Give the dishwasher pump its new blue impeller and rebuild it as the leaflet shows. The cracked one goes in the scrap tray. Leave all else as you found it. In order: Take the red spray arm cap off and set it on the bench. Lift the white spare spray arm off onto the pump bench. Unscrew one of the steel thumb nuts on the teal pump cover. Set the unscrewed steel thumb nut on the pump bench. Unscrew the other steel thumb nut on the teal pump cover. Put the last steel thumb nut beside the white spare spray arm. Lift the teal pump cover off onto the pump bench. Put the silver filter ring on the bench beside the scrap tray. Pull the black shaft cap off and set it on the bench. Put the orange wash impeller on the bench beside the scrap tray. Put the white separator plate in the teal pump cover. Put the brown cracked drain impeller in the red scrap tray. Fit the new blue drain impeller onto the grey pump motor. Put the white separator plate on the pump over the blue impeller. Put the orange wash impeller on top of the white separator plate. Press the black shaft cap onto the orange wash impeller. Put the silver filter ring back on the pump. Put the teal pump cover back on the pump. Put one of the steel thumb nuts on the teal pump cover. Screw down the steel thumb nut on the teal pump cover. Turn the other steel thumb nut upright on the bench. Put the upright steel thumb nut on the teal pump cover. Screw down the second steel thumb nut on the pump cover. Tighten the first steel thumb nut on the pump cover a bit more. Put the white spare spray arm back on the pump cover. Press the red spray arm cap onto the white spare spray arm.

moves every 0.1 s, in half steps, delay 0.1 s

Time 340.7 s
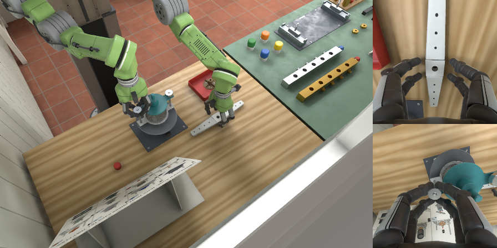C559 R456680372500600500597500525000t519491648i518506647m482509648r482494647e396637419 L528720392500600499557500418056t518536647i518464647m482464647r482536647e484638451

R497500501500578500500t500514493i500486493m500480490r500514493
R499498502500488500500t500517492i500482490m500476487r500518490
hold
hold
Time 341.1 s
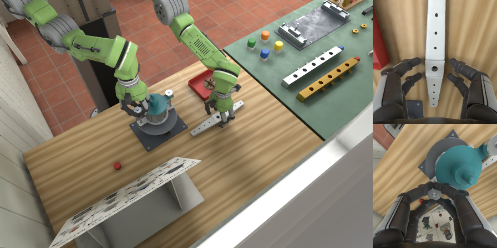C559 R456681372500600500600500508000t519493647i518503646m482507647r482496646e397638419 L529720392499600499557500418056t518536647i518464647m482464647r482536647e484638451

hold
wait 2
L498498503
L498500503
L498502503
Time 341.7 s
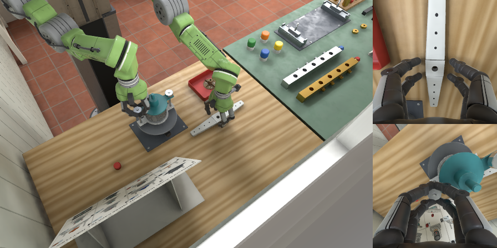C559 R456681372500600500600500510000t520493646i518504646m482507647r482496646e397638419 L528720392499600499557500418056t518536647i518464647m482464647r482536647e484638451

L499502502
L499502502
L498500503
hold
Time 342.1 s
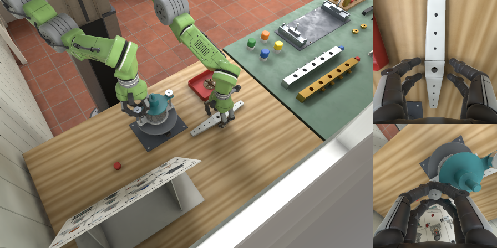C559 R456681372500600500600500510000t520493646i518504646m482507647r482496646e397638419 L529721392499600499557500418056t518536647i518464647m482464647r482536647e484638451

hold
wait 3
R496492502 L498500503
hold
hold
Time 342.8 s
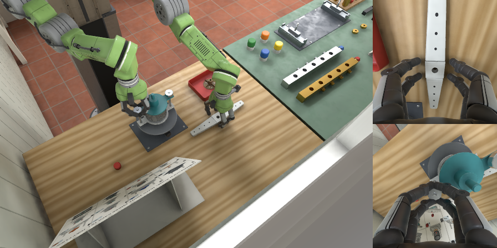C559 R456681372500600500600500510000t520493646i518504646m482507647r482496646e397638419 L529721392499600500557500418056t518536647i518464647m482464647r482535647e484638451

hold
R498494503m500478488 L495496504t500497500i500503500m500503500r500497500
R498496503t499507495i500490494m500486492r500510494 L493496503500502500500t500491500i500508500m500508500r500492500
Rt499495499i500505499m500501497r500495499 Lt500487500i500512500m500512500r500488500
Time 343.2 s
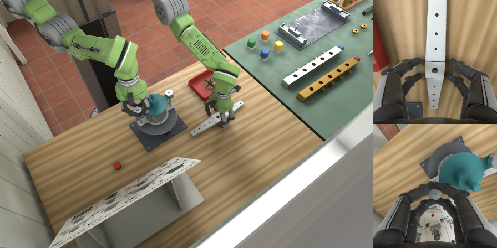C559 R456681372500600500600500510000t520493646i518504646m482507647r482496646e397638419 L528721392499600500557500418050t518533647i518467647m482467647r482533647e483638451

R496494502t499487500i500515501m500512499r500485501 Lt500487500i500512500m500512500r500488500
R496490502t499487501i500517502m500514500r500483502 Lt500497499i500504499m500504499r500496499
R498482503t499490501i500519502m500513501r500481503 L498492503t500492496i500512496m500512496r500489496
R496466502500500500500t500497501m500506501r500486502 L498468503t500485494i500522492m500522492r500479492
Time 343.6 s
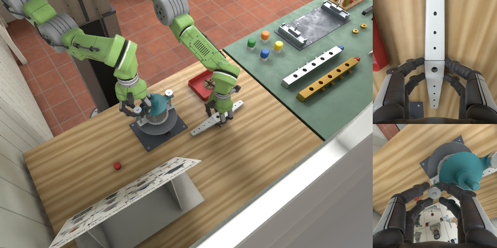C559 R456679372500600500600500510023t519480647i518519647m482520646r482481647e397637419 L528721392499600500557500418036t518526647i518473646m482474646r482526646e483638451

R493448495500492500500t500499500i500503500m500501500r500496500 L499436502t500481493i500527490m500526490r500474490
R477452470498460499500i500498500r500501500 L499412502t500482494m500524491r500475491
R461470444496426499500r500503500 L497400501
R453494431496406499500m500499500r500503500 L496394499
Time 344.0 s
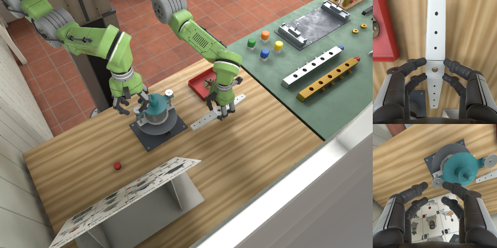C559 R453671368501600499596499529027t519479647i518522647m482521647r482477647e397632417 L528707392500600499557499418032t518524646i518476646m482476646r482524646e482638453

R453512431497400498500 L491392499
R459536440497398498500 L491392499
R465554449498398496500e484504481 L491390499
R472570459498398496500e488508482 L487394501
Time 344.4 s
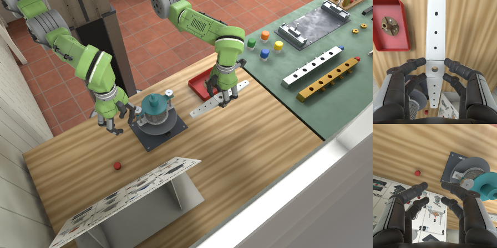C559 R444677353504600500544499590026t519479647i518521647m482521647r482480647e392630412 L527682392500600499557499418034t518525646i518475646m482475646r482525646e482631453

R476578461496398495500 L477398498
R476584464497398493500 L449420493
R477584467497402493500 L420446489
R479584471496416495500 L400474486
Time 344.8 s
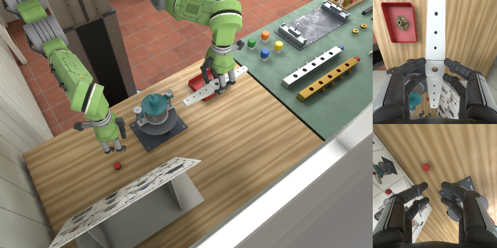C559 R440692345507600503480498598026t519479647i518521647m482521647r482480647e391632408 L520666390500600499557499418034t518525646i518475646m482475646r482525646e480625452

R483582479498436496500 L393490486e449496503
R491568489498460496500 L391500488e451498505
R495550497497482498500 L393500489e452494506
R499528502 L393500489e454498502
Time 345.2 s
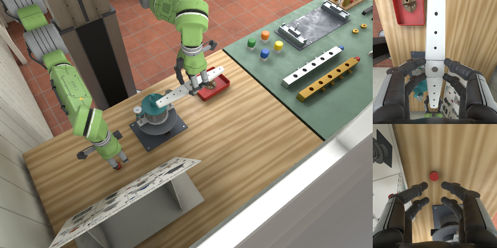C559 R437709341507600505442500582026t519479647i518521647m482521647r482480647e391636403 L495665386500600499557499418034t518525646i518475646m482475646r482525646e466624455

L395498490e457498502
R501498503498500499500 L402498490e461494500
L411498492e468496497
L430504493e476502496
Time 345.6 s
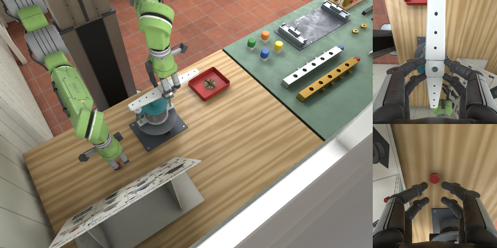C559 R437710341508600505442501581026t519479647i518521647m482521647r482480647e391636403 L474665384500600500557500418034t518525646i518475646m482475646r482525646e457624455

L450508495
L476504500
hold
L499498504
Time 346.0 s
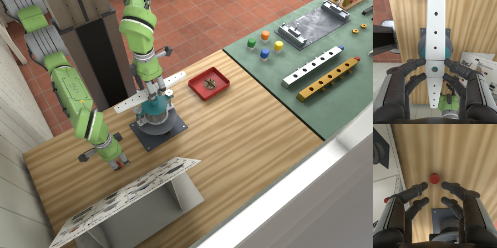C559 R437710341508600505442501581026t519479647i518521647m482521647r482480647e391636403 L468666383500600500557500418034t518525646i518475646m482475646r482525646e455625455

hold
hold
hold
R501502503 L502500501
hold
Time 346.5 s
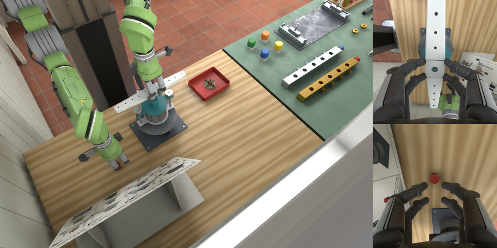C559 R438711341508600505442501581026t519479647i518521647m482521647r482480647e391636403 L468666383499600500557500418034t518525646i518475646m482475646r482525646e455625455

hold
hold
hold
R501512503t500495500i500506500m500506500r500494500 L501500503
R500526500t500493500i500507500m500507500r500493500 L500502500
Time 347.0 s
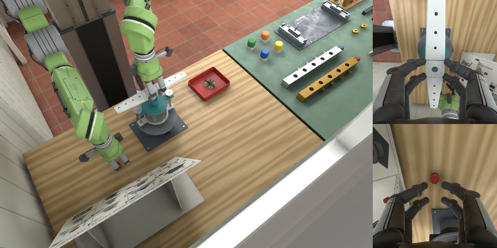C559 R438711341508600505442501581026t519479647i518521647m482521647r482480647e391637403 L468666383499600500557500418034t518525646i518475646m482475646r482525646e455625455

R499530502 L500502500
R499528502
R501524503 L501502503
R501520503 L499506504
